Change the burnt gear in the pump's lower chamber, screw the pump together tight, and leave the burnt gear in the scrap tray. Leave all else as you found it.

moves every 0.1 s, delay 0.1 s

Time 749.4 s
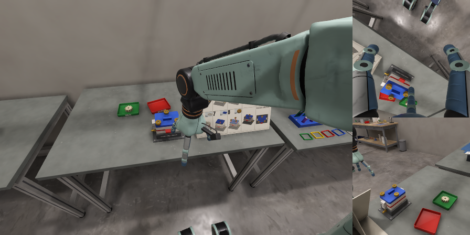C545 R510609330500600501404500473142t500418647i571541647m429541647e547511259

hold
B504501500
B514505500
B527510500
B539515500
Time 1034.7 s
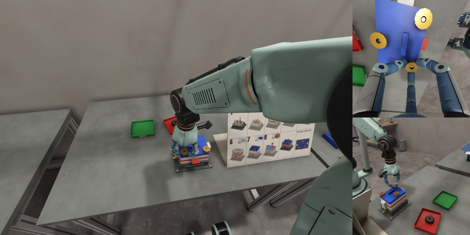C545 R507624331501600500482500402024t500481647i518510647m482510646e542514268

R500500500500525500500t500515493i483491490m516490491
R499500500500537500500t500519490i477488486m522486487
R499500500500549500500t500517491i478489487m520487487
R499500500500553500500m519487488
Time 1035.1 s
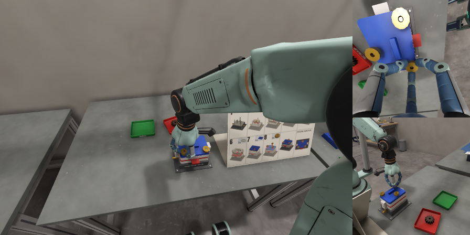C545 R507624331500600499439500420020t500483646i517508645m484510645e542514268

R499500500500554499500i477491487
R499500500500554499500
R499500501501554500500
R499499501501553500500
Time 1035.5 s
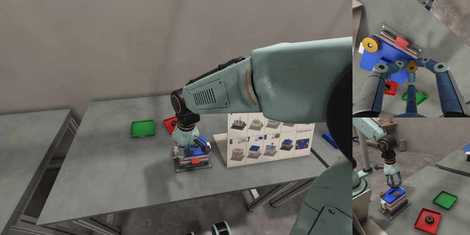C545 R507625331500600499401500490020t500483646i517507645m484510645e542514268

R499499501500554500500i477492487m518486488
R499500502500554500500
R499500502500555500500
R500500502500554500500
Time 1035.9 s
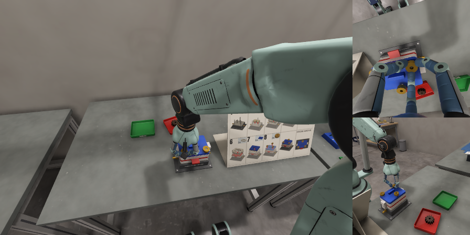C545 R507625331500600500425500566020t500483646i517508645m484510645e542513268

R500500502500553500500i477493488
R500499502501555499500
R501500502500555499500
R501500502500554500500
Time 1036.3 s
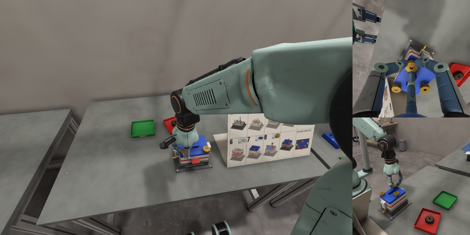C545 R507625331500600500497500600020t500483646i516508645m484509645e542513268

R501500502501554500500
R501500501501554500500
R501500501500555500500
R502500501500554499500
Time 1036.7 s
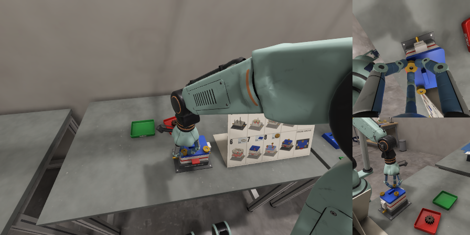C545 R506625331499600500572500570020t500483646i516508645m483509645e542513268

R502500500500553499500
R501500500500554499500
R501500500500554500500
R501500500500554500500
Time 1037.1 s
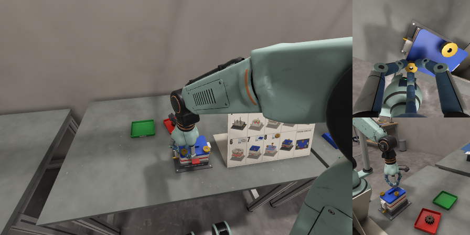C545 R506625331500600500600500496020t500483646i515509645m482509645e542514268

R501500499500551499500
R501500499500532499500t500517491i478497489m520486487
R500500499500511500500
hold
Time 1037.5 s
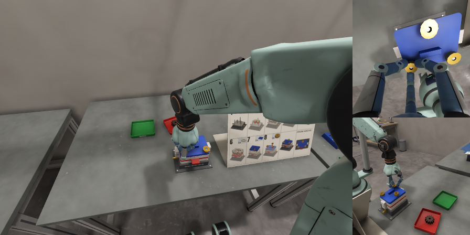C545 R507625331500600500581500441020t500483646i514509645m481508645e542514268

Ri480493489m521488488
Rt500513494i485494492m517491491
R500500499500498500500t500504498i495498498m506497498
R500499499500496500500t500499500i501501500m499500500
R500497499500492500500t500497500i503502500m497501500
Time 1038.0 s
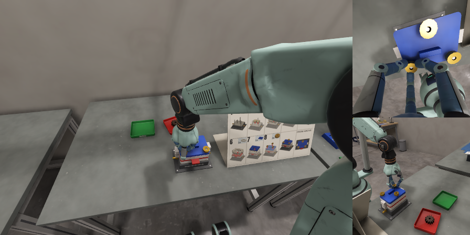C545 R507625331500600501581500442021t500483646i515509645m481509646e542514268

R500495499499485500500t500496500i504502500m496502500
R500492499499467500500
R500491500500451500500m500501500
R500494500500444501500t500497500i502501500m501501500
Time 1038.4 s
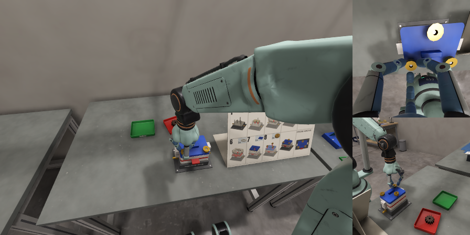C545 R507622331500600500594500466029t500478646i518511646m477510646e543513267

R500498500500442501500i502501500m501501500
R500500500500442500500i502501501m500502501
R500500500500442500500t500499500i502501501
R500500500500443500500
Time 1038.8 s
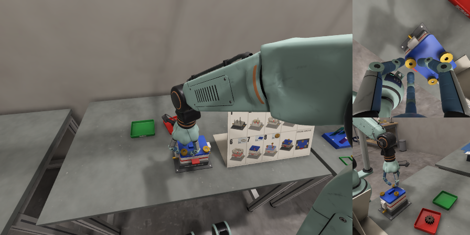C545 R507621331500600501586500550033t500476646i520512646m478511646e543513266

R500500500500443500500t500499500
R500500500499443500500
R500500500499442500500
R500501500500443501500
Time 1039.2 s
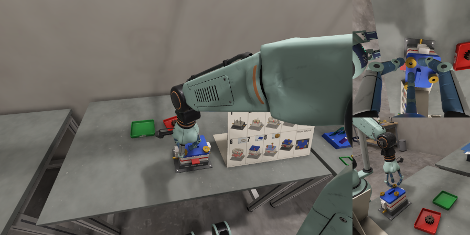C545 R507621331500600500516500599035t500475646i521513646m478513647e543513266

R500500500500441501500
R500500500500442500500
R500500500500442500500
R500500500500442500500
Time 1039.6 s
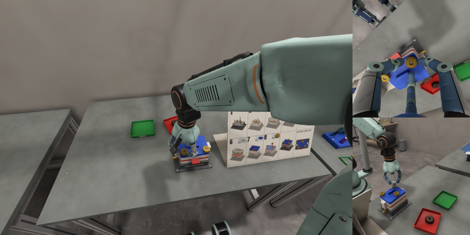C545 R507621331500600500434500576035t500475646i521513646m478513647e543513266

R500500500500443500500
R500500500499443500500
R500500500499443500500
R500500501500442500500
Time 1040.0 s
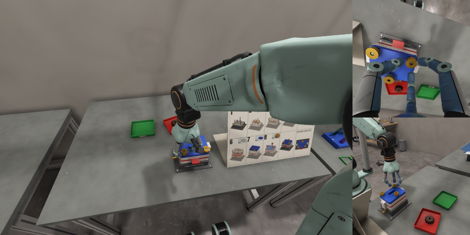C545 R507621331500600499400500498035t500475646i521513646m478513647e543513266

R500500500500442501500
R500503500500443501500
R500506500500444500500
R500508500500454500500
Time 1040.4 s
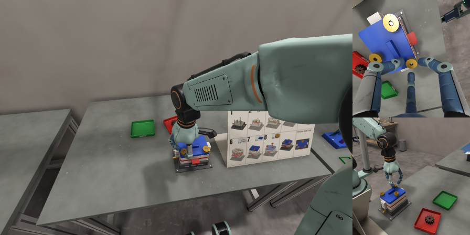C545 R507622331500600499438499421035t500475646i521513646m478513647e543513267

R500508500500466500500
R500505500500481500500
hold
hold
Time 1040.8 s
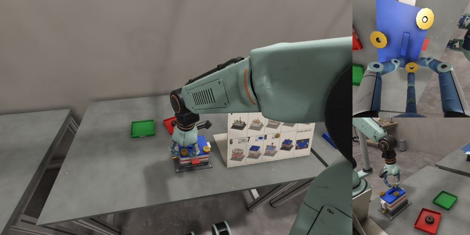C545 R507625331501600499487500401035t500475646i521513646m478513647e542514268

Rt500504500i496497500m505498500
hold
R500500500500502500500t500504500m505497500
R500500499500503500500t500504500i496498500m505497500
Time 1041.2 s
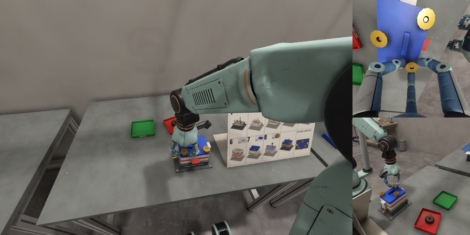C545 R507625331501600500487500401029t500477646i519511647m481511647e542514268

R500500500500504500500t500504501i499500500m501499500
R500500500500507500500t500504500i500501500
R500500500500516500500t500502499i494497498m507496497
R500501500500525500500t500509495i485491493m516490492
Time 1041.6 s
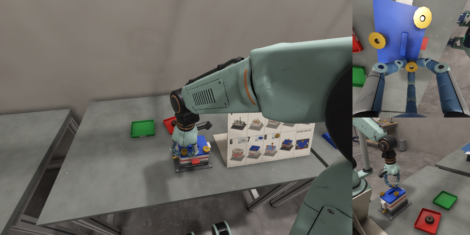C545 R507624331501600500480500402025t500481647i518511647m482511648e542514268

R501501500500537500500t500515492i478487487m523486486
R501500500501548500500t500517491i477487486m524485485
R501500500500552499500m523485485
R501500500500553499500
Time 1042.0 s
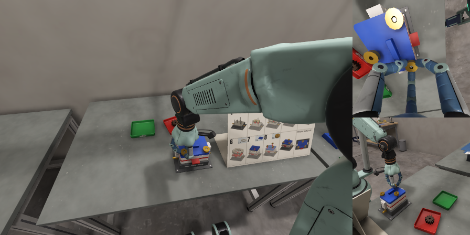C545 R507625331500600500431500427021t500482646i516509646m484510647e542514268

R501500500500554500500
R501500500500554500500i478488487
R500500500500555499500
R500500500500554499500
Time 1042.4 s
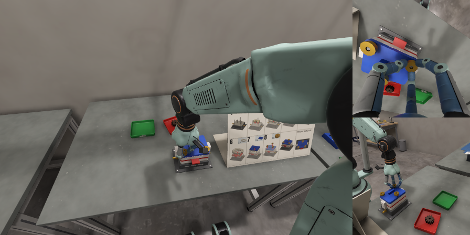C545 R507625331500600500400500500021t500482646i516509646m484510647e542514268

R500500500500553500500
R500500500500553500500
R500500500500553500500
R500500500500554500500
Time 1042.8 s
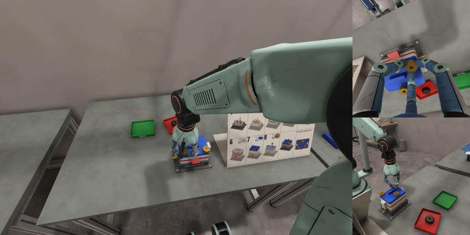C545 R507625331500600500432500573021t500482646i516509646m485509647e542514268

R500500500500555499500
R500500500500553499500i478489487m517482487
R500500500500554500500m512479488
R500501499500555501500i477491487m509477490
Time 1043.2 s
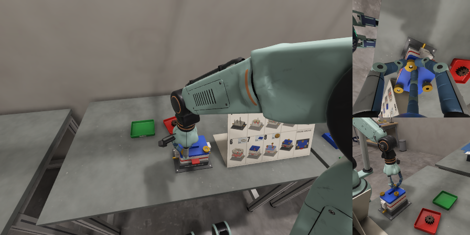C545 R507625331500600500506500600020t500481646i517507646m491514645e542514268

R500500499500554500500m512478488
R500500499500553500500
R500500499500555500500i481489488
R500500499500555500500
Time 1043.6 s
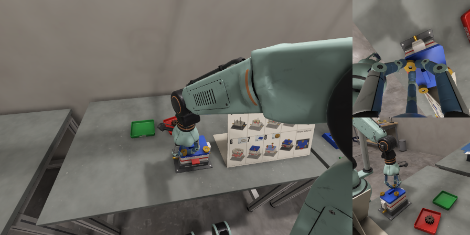C545 R507625331500600500578500563020t500480646i513510646m486510646e542514268

R499500499500555499500i483487488m516480487
R499500499500554499500
R499500500501553500500
R499501500501549500500i480493489m515477487
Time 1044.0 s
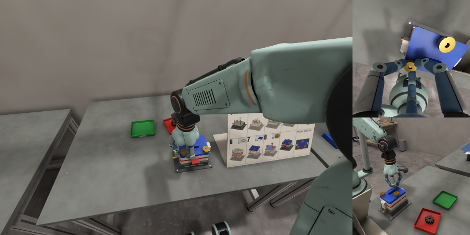C545 R507625331501600500599499485020t500480646i515506646m486511646e542514268

R499501500500532500500t500519490i478498489m513474486
Ri480493489m513476487
hold
R498501500500500501500i484490490m517478486
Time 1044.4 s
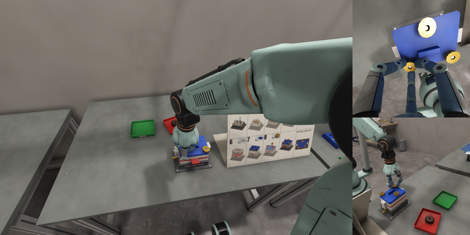C545 R507625331501600500581500441020t500480646i513509645m484509646e542514268

hold
hold
R498500500500498500500t500514493i489492493m516487490
R498500500500496500500t500505498i496497498m505494497
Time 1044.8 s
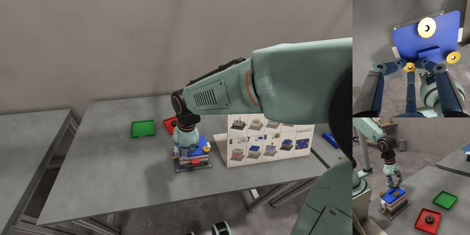C545 R507625331500600500581500441020t500480646i513509645m484509646e542514268

R497498500500492500500t500499500i501501500m499500500
R498495500500485500500t500497500i502502500m497501500
R498491500500467500500t500495500i503502500m495501500
R499489500500450501500
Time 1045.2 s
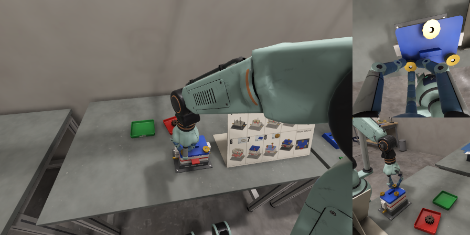C545 R507624331500600500587500451025t500479646i515512646m482511647e542513268

R500494500500444501500t500498500i504501500m497502500
R501498500500443500500i504501500
R500500500500442500500i504500500m499501500
R500500500500442500500
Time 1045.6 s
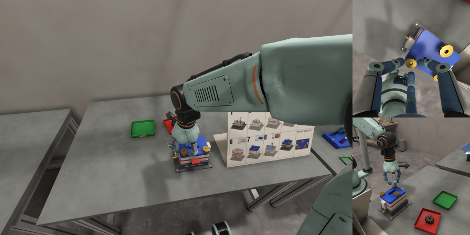C545 R507621331500600501595500530032t500475646i519512646m479512647e543513266

R500500500500442500500
R500500500499442501500i501500501
R500500500499443501500t500499501
R500500500500442500500t500499500
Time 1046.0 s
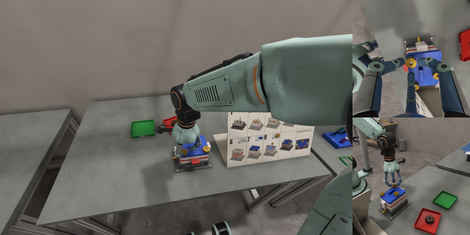C545 R507621331500600500538500593034t500475646i521512646m478512647e543513266

R500500500500442500500
R500500500500442500500
R500501501500443500500
R500500500500443500500
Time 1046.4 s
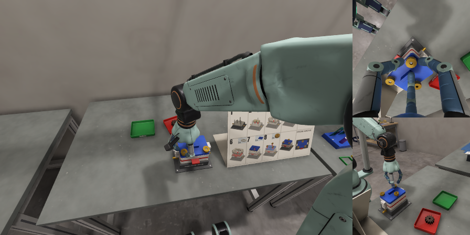C545 R507621331500600500452500588035t500474646i522512647m478512647e543513266

R500500500500442500500
R500500500499443500500
R500500500499443500500
R500500500500443501500
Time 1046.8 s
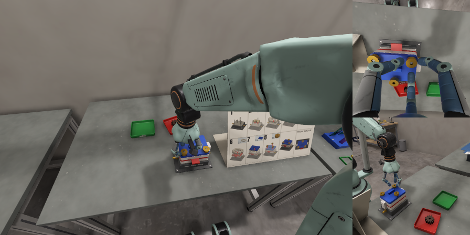C545 R507621331500600500402500519035t500474646i522512647m478512647e543513266

R500500500500442501500
R500501500500442500500
R500503500500443500500
R500506500500446500500
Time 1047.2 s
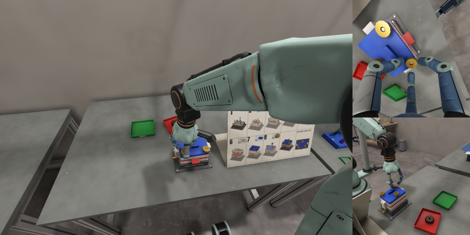C545 R507621331500600499423500436035t500474646i522512647m478512647e543513267

R500508500500454500500
R500509500500465501500
R500506500500481501500
hold
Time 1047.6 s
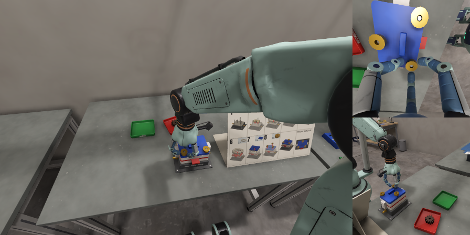C545 R507624331500600500482500402035t500474646i522512647m478512647e542514268

hold
hold
Rt500504500i495497500m505497500
R500499500500501500500
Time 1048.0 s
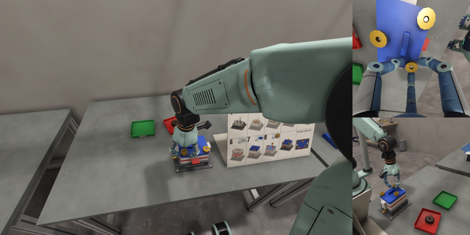C545 R507625331500600500488500401035t500474646i522512647m478512647e542514268

R500499500500502500500t500504501i495497500
R500500500500502500500t500504500i495497499m505497499
R500500500500504500500t500505500i499499499m501500499
R500500500500508500500t500506500
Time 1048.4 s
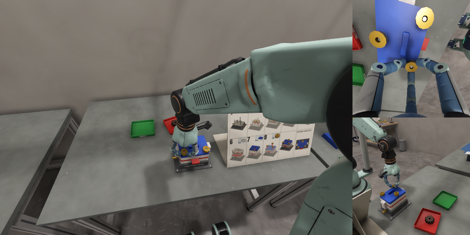C545 R507625331500600500485500401024t500480647i517510647m482510647e542514268

R500500500500516500500t500503498i494497497m506497497
R500500500500525499500t500510495i484492493m515491493
R500500499500538499500t500516491i476488486m522487487
R500500500500550500500t500515493i478489488m520488489
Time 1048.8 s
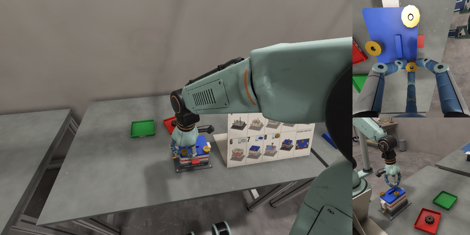C545 R507625331501600500455500411022t500481646i517509647m484509646e542514268

R500500500500554500500t500516492i476489486m521488488
R500499500500556500500t500517491i475488485m522488487
R500499500500556499500
R500500500500557499500m522489487
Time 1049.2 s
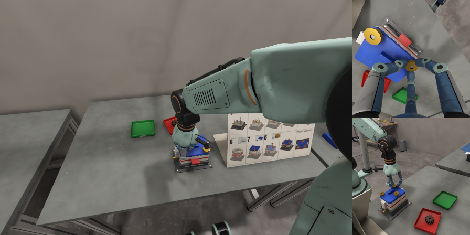C545 R507625331500600500404500473020t500482646i517509646m484508646e542514268

R500500500500555500500
R500499500500556500500
R500499500500556500500
R499500500500557499500
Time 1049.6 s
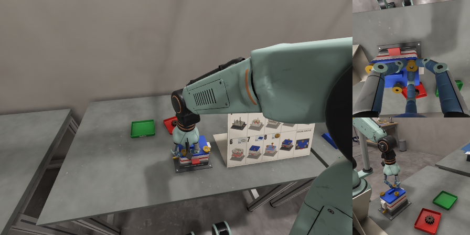C545 R507625331500600499416500554020t500482646i517508646m484508646e542514268

R499499500500557499500
R500499501501555500500
R500500500501555500500
R500500500500556500500i473495486m516483488
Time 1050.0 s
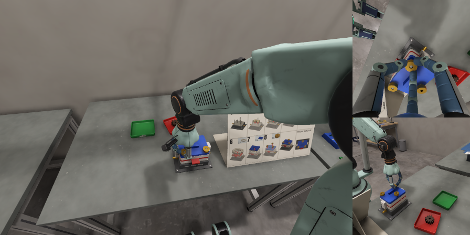C545 R507625331500600501485499599020t500482646i518503646m489514645e542513268

R500500501499558500500i472499486m512478488
R500500501500557501500i471501486m512477488
R501500500500557500500
R501500500500557500500m518480487
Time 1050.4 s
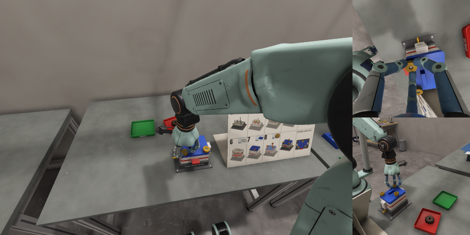C545 R506625331500600501565500576020t500482646i515505646m485512646e542513268

R502500499500557500500
R502500498500555500500i476496487
R501500498500555499500
R501500498500556499500
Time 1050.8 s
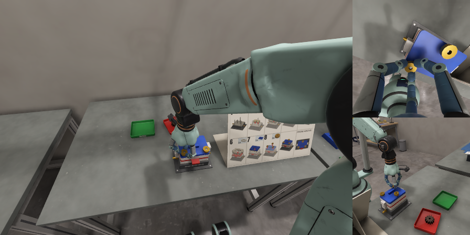C545 R507625331500600500600500500020t500482646i514506646m483511647e542514268

R500500498500555500500
R500501498500551500500t500510495m522485485
R499502498500532500500m523486485
R499502498i480493488m523487486
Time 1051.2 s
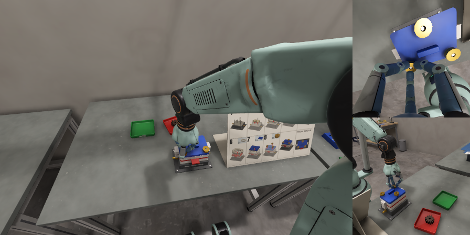C545 R507625331500600501571500430014t500487643i511508645m483507646e542514268

R499502498499502500500
hold
Rt500508497i485494492m518490490
R498503499499498500500t500503499i494499498m507496497
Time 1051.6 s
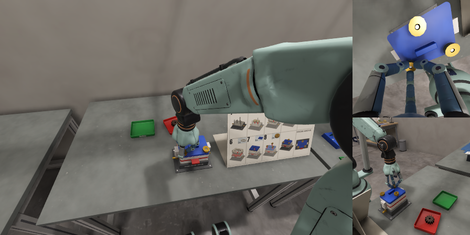C545 R507624331500600501568500426015t500487644i511508645m482507647e542513268

R498503499499496500500t500499500i501501500m499500500
R498501499500492500500t500497500i502502500m498501500
R499498498500484500500t500494500i503502499m497502499
R499494499499467500500t500489502i507504500m497503499
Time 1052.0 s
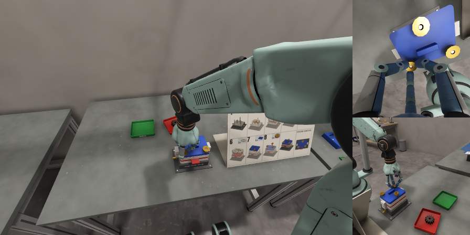C545 R507624331500600501574500433020t500486643i515510646m480509647e542513268

R499491500499451500500t500489503i508504501
R500493500500444500500t500494502i506503501m499503500
R501497500500443501500i503501501
R500500500500443501500
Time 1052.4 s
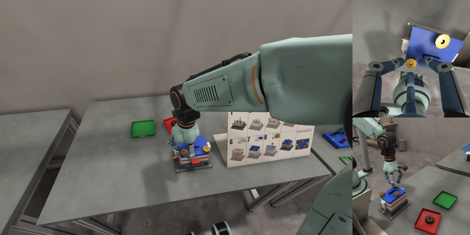C545 R507621331500600501600500501035t500475646i522513646m477512646e543513266

R500501500500443500500
R500503500500444500500
R500507500499445500500
R500509500499453500500
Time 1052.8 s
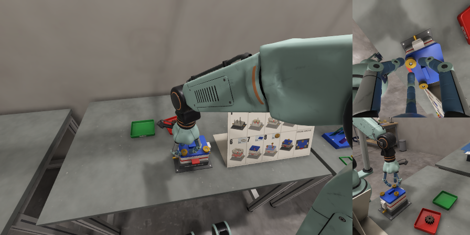C545 R507622331500600501564500577035t500475646i522513646m478513646e543513266

R500510500500466500500
R500506500500481500500
hold
R500500500
